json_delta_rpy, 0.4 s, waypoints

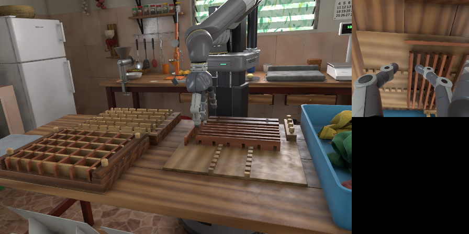R 564 176 122, 0 0 -100, -96 -27 0, 41, tips 0 -42 176, 30 125 157, 0 22 178, -30 124 157. Base. Camera 1355 626 418, -78 -55 -30, -56 82 -6

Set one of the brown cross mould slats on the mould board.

{"arm": {"position": {"x": -30.2, "y": 111.6, "z": -13.9}, "rotation": {"roll": 0.2, "pitch": 0.1, "yaw": 0.1}, "grip": 0.12, "thumb": {"thumb_x": 0.0, "thumb_y": 17.3, "thumb_z": -0.4}, "index": {"index_x": 0.0, "index_y": -0.5, "index_z": 0.4}, "middle": {"middle_x": 0.0, "middle_y": -6.1, "middle_z": -1.0}}}
